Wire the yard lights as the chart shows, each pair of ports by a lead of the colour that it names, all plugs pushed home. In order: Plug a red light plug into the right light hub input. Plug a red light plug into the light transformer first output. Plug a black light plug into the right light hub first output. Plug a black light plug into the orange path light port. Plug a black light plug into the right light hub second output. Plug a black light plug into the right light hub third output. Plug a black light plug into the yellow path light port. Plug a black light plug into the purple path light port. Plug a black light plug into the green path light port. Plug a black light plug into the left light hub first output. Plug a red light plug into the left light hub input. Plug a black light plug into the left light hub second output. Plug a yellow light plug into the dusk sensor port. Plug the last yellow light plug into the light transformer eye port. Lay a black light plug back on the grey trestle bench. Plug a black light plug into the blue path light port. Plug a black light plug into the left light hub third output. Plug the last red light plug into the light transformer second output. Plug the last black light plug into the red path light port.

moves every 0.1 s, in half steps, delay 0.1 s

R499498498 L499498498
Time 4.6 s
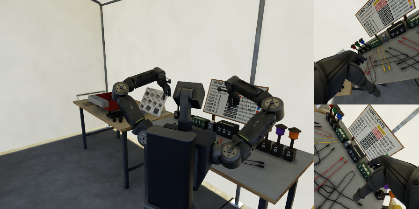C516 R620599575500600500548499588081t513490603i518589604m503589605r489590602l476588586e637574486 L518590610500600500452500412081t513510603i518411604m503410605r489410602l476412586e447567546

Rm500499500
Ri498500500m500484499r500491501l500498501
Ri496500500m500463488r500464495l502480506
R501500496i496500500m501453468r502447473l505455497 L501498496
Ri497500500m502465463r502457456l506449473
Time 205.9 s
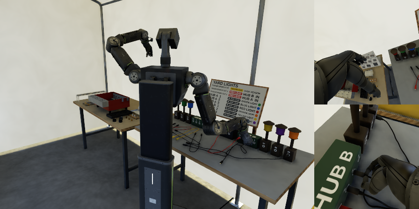C516 R666677603513583555548543424000t514530590i516544591m506538553r491536547l482535543e587626554 L484525714500600500462500408081t513510603i518411604m503410605r489410602l476412586e422502644

R497498499
R496498495
R494498494
Rt501507497i501493496m500500499
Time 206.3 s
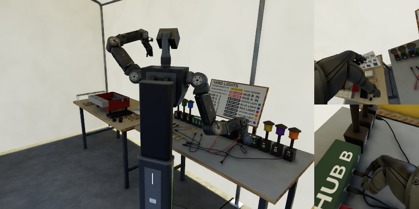C516 R666677603513583555548543424000t514530590i516543591m506538553r491536547l482535543e587626554 L485525714500600500462500408081t513510603i518411604m503410605r489410602l476412586e422502644

Rt501504498i501495498
Rt501506497i501494497
Rt501507497i501493496
Rt500508496i500492495
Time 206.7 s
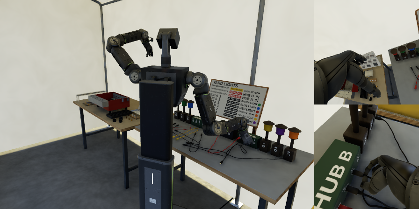C516 R666677603513583555548543424000t515529591i519544593m506538552r491536547l482535543e586626553 L485525714500600500462500408081t513510603i518411604m503410605r489410602l476412586e421502644

Rt500509496i499491494
Rt500510495
Rt501510495i501490493
hold
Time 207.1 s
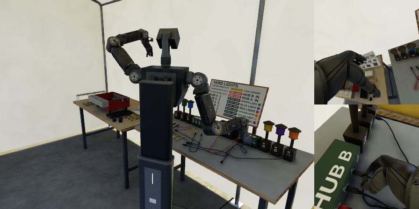C516 R666677603513583555548543424000t515529591i516543592m506538552r491536547l482535543e586626553 L485525714500600500462500408081t513510603i518411604m503410605r489410602l476412586e421502644

hold
Rt501506497i501496496m500500502r500500501l500500501
Rt500498500i499507499m500499504r500497503l501498502
Rt499491501i498515500m500499508r500498507l500499504
Rt499490501i498515500m500499505l500499503
Ri499510500m500500505r500500504
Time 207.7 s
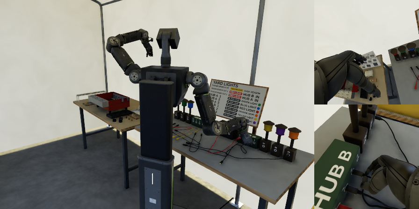C516 R665677603513583555548543424008t514525591i515553592m506536558r492534552l482533546e586626553 L484525714500600500462500408081t513510603i518411604m503410605r489410602l476412586e421502644

Rt500497499i500503500m500500503l500500501
Rr500500502l500500501
R499496498t500500499r500500501l500500501
R497484497l500500501
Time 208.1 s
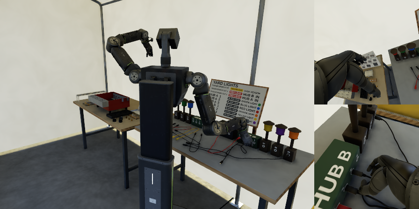C516 R665677603513583555548543424015t514520591i514559592m506536562r492534555l482533548e586626553 L484525714500600500462500408081t513510603i518411604m503410605r489410602l476412586e421502644

R494472495l500500501
R489458493l500500501
R486454488l501499502
R488466489
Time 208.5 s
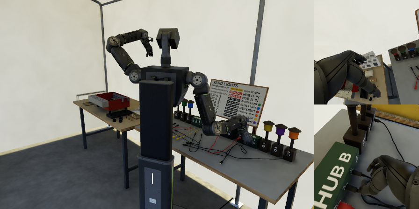C516 R665673602513583555548543424015t514520590i514559592m506536562r492534555l482533549e585626552 L484525714500600500462500408081t513510603i518411604m503410605r489410602l476412586e421502644

hold
hold
hold
R492498496499496498500
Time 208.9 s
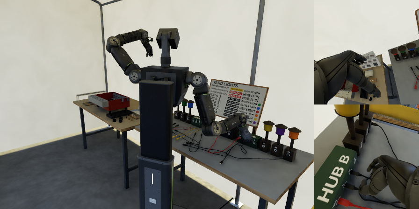C516 R663669601513583555548543424015t514520590i514559592m506536562r492534555l482532550e584626550 L484525714500600500462500408081t513510603i518411604m503410605r489410602l476412586e421502644

R484496490498492494500
R472496486495488491500
R464496484494482487500
R451494484491478484500e461490449
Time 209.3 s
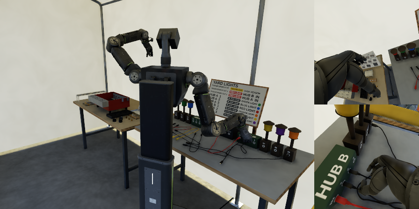C516 R661669600513583554552540425015t514520590i514559592m506536562r492534555l483532550e582626548 L485525714500600500462500408081t513510603i518411604m503410605r489410602l476412586e421502644

R444494482490472482500
R439494479490470482500
R439496479493466483500
R440496483493466485500
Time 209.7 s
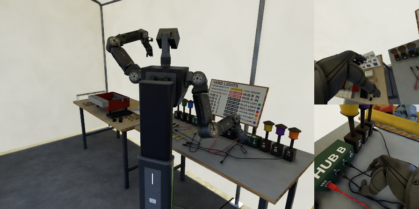C516 R652668597514585551567530432015t514520590i514559592m506536562r492534555l482532550e575624538 L484525714500600500462500408081t513510603i518411604m503410605r489410602l476412586e421502644

R441498487494464487500e471464434
R442498489496464487500e479460433
R440498490496464487500e487454431
R441500491496464487500e483456440
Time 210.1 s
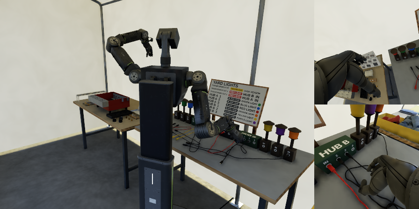C516 R642667595511586550582520447015t514520590i514559592m506536562r492534555l483532550e568618527 L484525714500600500462500408081t513510603i518411604m503410605r489410602l476412586e422502644

R439500494496464487500e480458450
R440500496498462488500
R438500496498462488500
R439500498498462488500
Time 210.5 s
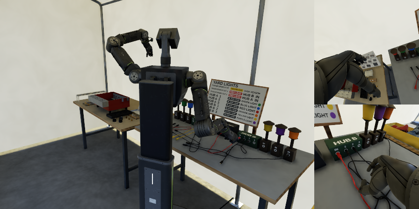C516 R631667594507587550593512466015t514520590i514559592m506536562r492534555l483532550e565611518 L484525714500600500462500408081t513510603i518411604m503410605r489410602l476412586e422502644

R439500500501464489500
R440498502501464491500
R440498504501462491500
R439500505501462491500
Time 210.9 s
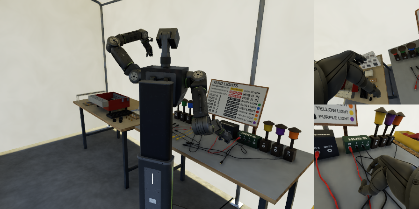C516 R619667594501587550599504490015t514520590i514559592m506536562r492534555l483532550e560604511 L484525714500600500462500408081t513510603i518411604m503410605r489410602l476412586e422502644

R439500507502462493500
R437502507501462496500
R437502507501460497500
R433502507502460499500
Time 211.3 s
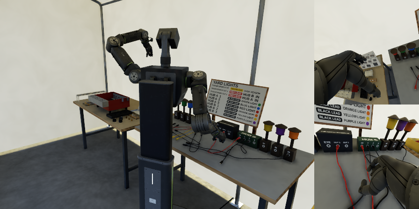C516 R609667595495587550599500511015t514520590i514559592m506536562r492534555l483532550e559600508 L484525714500600500462500408081t513510603i518411604m503410605r489410602l476412586e422502644

R428502506502460499500
R425506507500460500500
R421510510500460500500
R418514513501462502500
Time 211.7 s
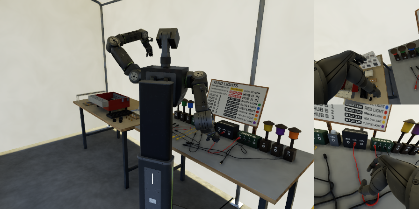C516 R596668596484586548594499534015t514520590i514559592m506536562r492534555l483532550e561595505 L484525714500600500462500408081t513510603i518411604m503410605r489410602l476412586e422502644

R417518516501462502500
R415522516501460502500e532504502
R414524519500460500500e540510506
R412522519500460500500
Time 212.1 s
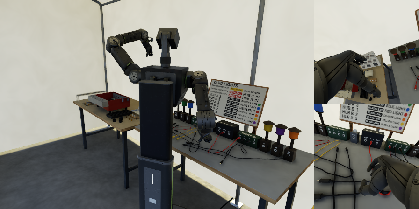C516 R581671599473586543584499555015t514520590i514559592m506536562r492534555l483532550e564594504 L484525714500600500462500408081t513510603i518411604m503410605r489410602l476412586e422502644

R412522521500462500500
R421520521501466502500
R435518519501470502500
R452516513501476502500
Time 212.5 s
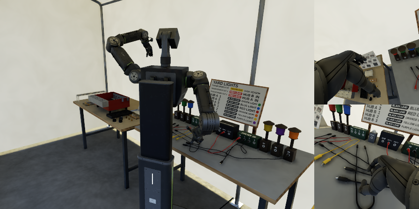C516 R564675603464586535568498574015t514520590i514559592m506536562r492534555l483532550e570599507 L484525714500600500462500408081t513510603i518411604m503410605r489410602l476412586e421502644

R464512507498484501500
R480508502498490501500
hold
hold
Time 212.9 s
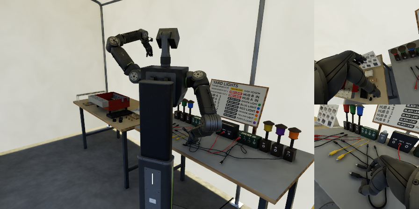C516 R558677604461587531561499580015t514520590i514559592m506536562r492534555l483532550e572601509 L484525714500600500462500408081t513510603i518411604m503410605r489410602l476412586e421502644

hold
hold
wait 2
R503500501
hold
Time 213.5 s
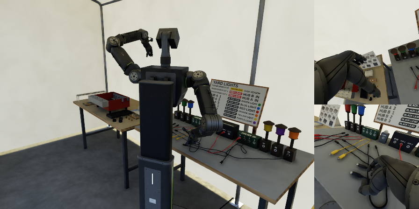C516 R558677604460587530560499580015t514520590i514559592m506536562r492534555l483532550e573601509 L484525714500600500462500408081t513510603i518411604m503410605r489410602l476412586e421502644

hold
hold
R497500505
R493502513500498500500
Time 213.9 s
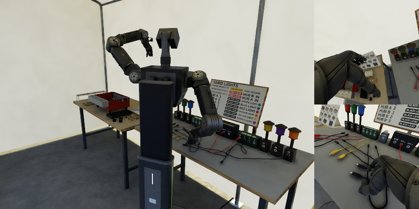C516 R558677604460587531560499580015t514520590i514559592m506536562r492534555l483532550e573601509 L484525714500600500462500408081t513510603i518411604m503410605r489410602l476412586e421502644

R490506520500496500500
R489510526500494500500
R486518530501492502500
R484528530501492502500
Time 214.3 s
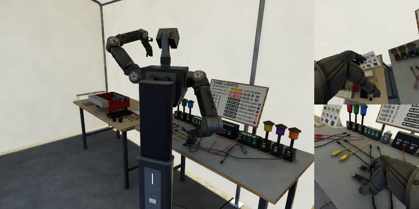C516 R556678608460587530558499582015t514520590i514559592m506536562r492534555l483532550e574604512 L484525714500600500462500408081t513510603i518411604m503410605r489410602l476412586e421502644

R486534523
R490534514
R494528506
R496520501
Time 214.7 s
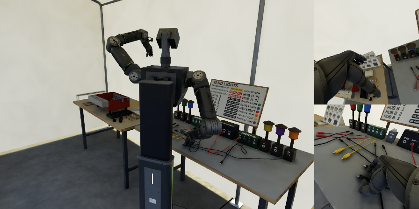C516 R554684612458586529555499583015t514520590i514559592m506536562r492534555l483532550e574609517 L484525714500600500462500408081t513510603i518411604m503410605r489410602l476412586e421502644

R499512498
hold
hold
Ri499501500
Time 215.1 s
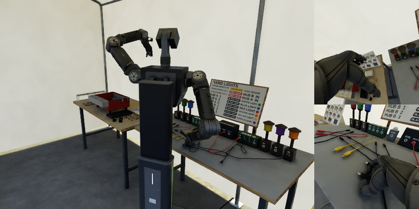C516 R553686612458586529555499583015t514520590i514558592m506536562r492534555l483532550e573610518 L484525714500600500462500408081t513510603i518411604m503410605r489410602l476412586e421502644

hold
hold
hold
hold
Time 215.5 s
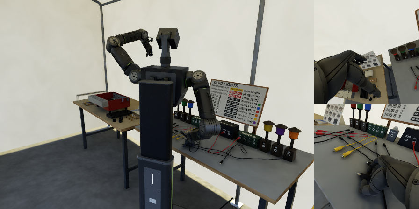C516 R553686612458586528555499583015t514520590i514559592m506536562r492534555l483532550e573610518 L484525714500600500462500408081t513510603i518411604m503410605r489410602l476412586e421502644

R500500500
hold
R500502500
hold
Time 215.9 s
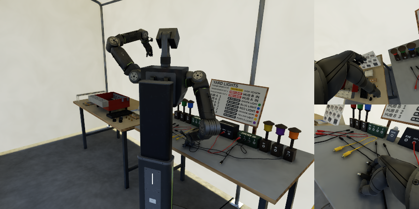C516 R553686612458586528555499583015t514520590i514559592m506536562r492534555l483532550e573610518 L484525714500600500462500408081t513510603i518411604m503410605r489410602l476412586e421502644

R499502498
R501502497t500503500i500497500
Rt501505500i501495500
hold
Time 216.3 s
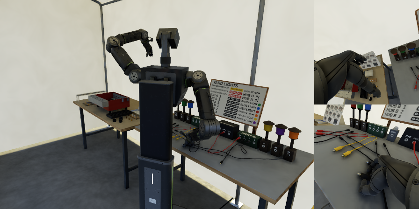C516 R553686612458586529555499583012t514522590i514557592m506536562r492534555l483532550e573610518 L484525714500600500462500408081t513510603i518411604m503410605r489410602l476412586e421502644

Ri500495500
Rt499497500i500495500
Ri500495500
Ri501495500
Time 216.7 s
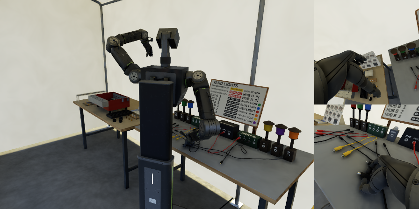C516 R553687612458586528555499583009t514523590i515551592m506536562r492534555l482532550e573610518 L484525714500600500462500408081t513510603i518411604m503410605r489410602l476412586e421502644

Ri501495500
Ri500495500
Ri500495500
Ri500495499
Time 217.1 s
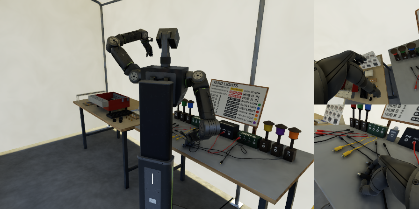C516 R553687612458586528555499583008t514521590i516546592m506536562r492534555l482532550e573610518 L484525714500600500462500408081t513510603i518411604m503410605r489410602l476412586e421502644

Ri501495499
R500502500t501503499i501498498
Rt501508498i501494496m500500498r500500498l500500498
Rt502512496i502491494m500500497
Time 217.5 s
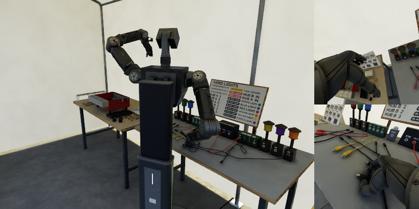C516 R553687612458586528555499583005t514522590i516543591m506536562r492534555l482532550e572611518 L484525714500600500462500408081t513510603i518411604m503410605r489410602l476412586e421502644

R499500498t501512495i502490493r500500497l501500498
Rt501511495i503488493m500500497l501500498
Rt501511495i503488492r500500498
Ri503487492m500500497r500500498l500500498
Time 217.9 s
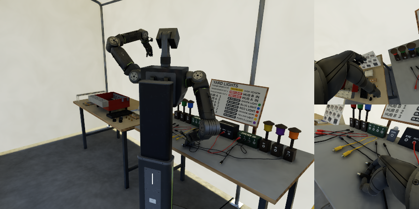C516 R553687612458586528555499583003t515525591i516544592m506536558r492534553l483532547e573610518 L484525714500600500462500408081t513510603i518411604m503410605r489410602l476412586e421502644

Rt501511494r500500498l500500498
hold
Ri503486491m500500498r500500498l500500498
R500502500
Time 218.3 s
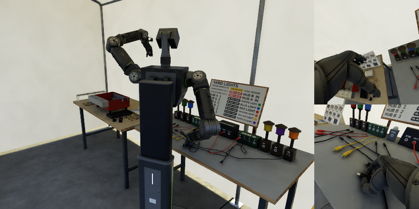C516 R553687612458586528555499583003t515525591i516544592m506536556r492534551l483532545e573610518 L484525714500600500462500408081t513510603i518411604m503410605r489410602l476412586e421502644

hold
Rm500501498r500501498l500501499
hold
hold
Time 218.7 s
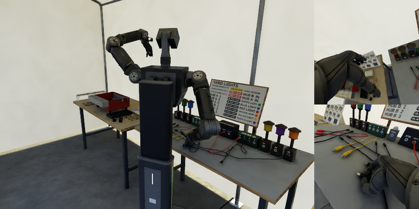C516 R553687612458586528555499583003t515525591i516544592m506537553r492534549l482533544e573610518 L484525714500600500462500408081t513510603i518411604m503410605r489410602l476412586e421502644

hold
hold
hold
Re480502498
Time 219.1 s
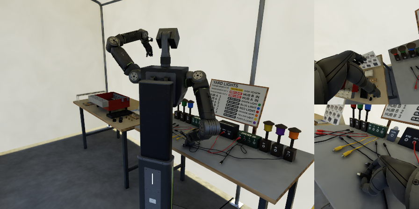C516 R553687612458586528555499583003t515525591i516544592m506537553r492535548l482533544e573610518 L484525714500600500462500408081t513510603i518411604m503410605r489410602l476412586e421502644

Re459500496
Re444500495
Re438500496
Re439500498
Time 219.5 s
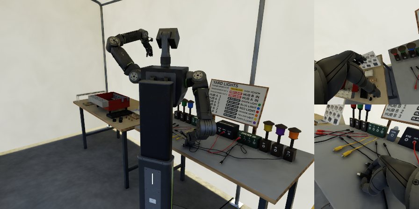C516 R553687612458586528555500583003t515525591i516544592m506537553r492535548l482533543e568610517 L484525714500600500462500408081t513510603i518411604m503410605r489410602l476412586e422502644

Re440498502
Re439498505
R500496500
R499486498
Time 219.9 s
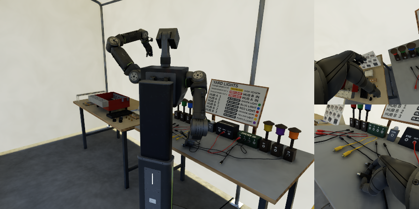C516 R553687612458586528555499583003t515525591i516544592m506537553r492535548l482533543e558610517 L484525714500600500462500408081t513510603i518411604m503410605r489410602l476412586e422502644

R500472500
R502460499
R512454490500502500500
R524454471500506500500
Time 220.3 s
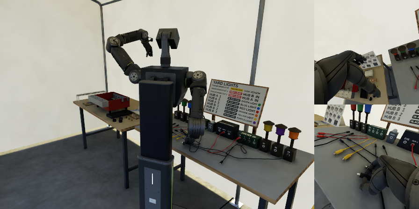C516 R553682612458586528555499583003t515525591i516544593m506537553r492535548l482533543e554609516 L484525714500600500462500408081t513510603i518411604m503410605r489410602l476412586e422503644

R537460457500508500500
R544470448499510498500
R550476444501512497500
R551480442502514499500
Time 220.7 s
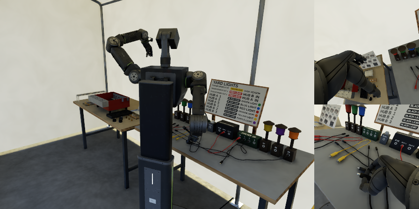C516 R560675605460587530559500580003t515525591i516544593m506537553r492535548l482533543e555602510 L484525714500600500462500408081t513510603i518411604m503410605r489410602l476412586e422503644

R552484439500516500500
R552490439500516500500
R548496445497516499500e468466485
R537498457498512501500e413486509
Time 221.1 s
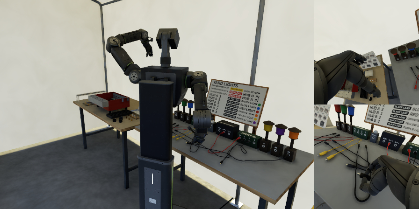C516 R570672594463587534567500574003t515525591i516544593m506537553r492535548l482533543e557592503 L484525714500600500462500408081t513510603i518411604m503410605r489410602l476412586e422502644

R528498470500510500500e379500528
R520494477502508499500e393504534
R522494476504508499500e428500525
R534494468502514499500e449498518
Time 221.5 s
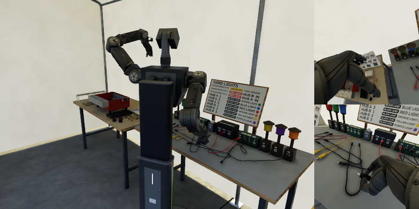C516 R574672590465587536571500570003t515525591i516544593m506537553r492535548l482533543e543592506 L484525714500600500462500408081t513510603i518411604m503410605r489410602l476412586e422502644

R547494458500518500500e461496515
R556494453500522500500e470496512
R561494454500524500500e482498508
R564496457499526498500
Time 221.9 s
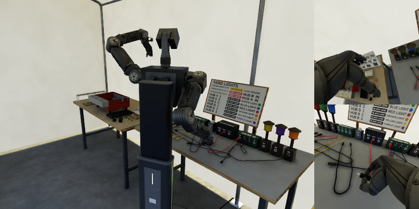C516 R583670582470586540579499561003t515525591i516544593m506537553r492535548l482533543e535591509 L484525714500600500462500408081t513510603i518411604m503410605r489410602l476412586e422502644

R563496459499528498500
R566498462500528500500e515498493
R567498466500530500500e524498488
R568498470500532500500e522502491
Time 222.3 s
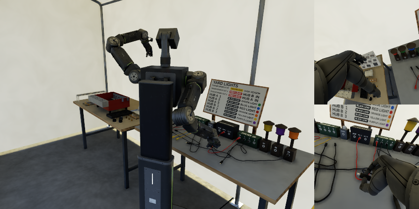C516 R593670576476586544587499549003t515525591i516544593m506537553r492535548l482533543e535591509 L484525714500600500462500408081t513510603i518411604m503410605r489410602l476412586e422502644

R565498473500532500500e511510501
R562498476498532501500e499518511
R560498479499532503500e493526519
R560498485497532503500e490536528
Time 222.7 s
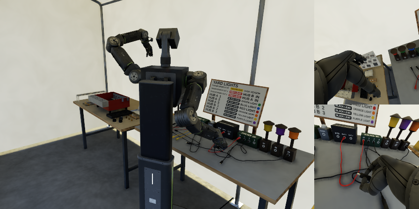C516 R605669572484586548595500531003t515525591i516544593m506537553r492535548l482533543e538592508 L484525714500600500462500408081t513510603i518411604m503410605r489410602l476412586e422502644

R562500489497532505500e491544537
R561500493497532505500e496548539
R561502493498532507500e501548537
R560502496497532509500e509546535
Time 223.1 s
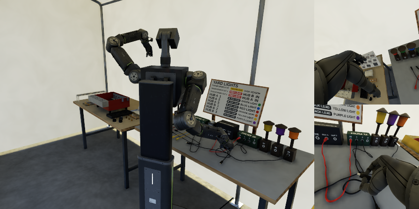C516 R617669570491586549599504510003t515525591i516544593m506537553r492535548l482533543e538601515 L484525714500600500462500408081t513510603i518411604m503410605r489410602l476412586e422502644

R560500498497532509500e517544534
R559500500497532509500e522542531
R557502501499532511500e529540526
R556502503499530511500e535536525
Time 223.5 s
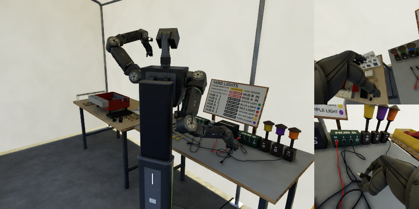C516 R626670570495587550599510493003t515525591i516544593m506537553r492535548l482533543e540606519 L484525714500600500462500408081t513510603i518411604m503410605r489410602l476412586e422502644

R554500506499530511500e540532521
R556498510499530511500e544530520
R554498512501530510500e548530520
R554498517502530512500e552528519
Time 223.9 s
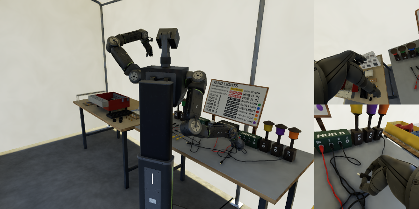C516 R636670572498586550596517476003t515525591i516544593m506537553r492535548l482533543e547612522 L484525714500600500462500408081t513510603i518411604m503410605r489410602l476412586e422502644

R552498519502530512500e554524519
R547500523501530510500e554522519
R543502524501530510500e552520519
R539502523503530510500t500507496i502489493r500501499l500501499e552516517
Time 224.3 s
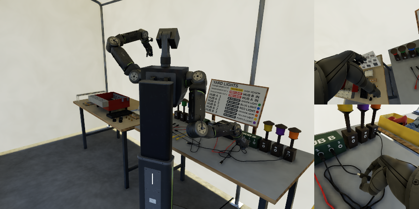C516 R645670575501586552588524459003t515525591i516544593m506537553r492535548l482533543e557617526 L484525714500600500462500408081t513510603i518411604m503410605r489410602l476412586e422502644

R536502520504530511500t500504498i502492495e551512515
R536506520504530511500t500505497i502490494e553510515
R536510520504530511500i502491494r500501499l500501500e555508516
R539512523506530511500t500504498i502491495e556508518
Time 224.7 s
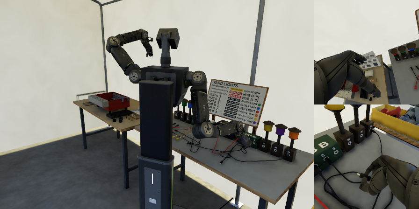C516 R652671579505585553577531444003t515525591i516544593m506537553r492535547l482534543e566619529 L484525714500600500462500408081t513510603i518411604m503410605r489410602l476412586e422502644

R538512526506530511500t500506497i502490494e551512530
R541512529507528510500t500505497i502491494
R544516534507528510500
R550518539507526510500t499506497i502490493
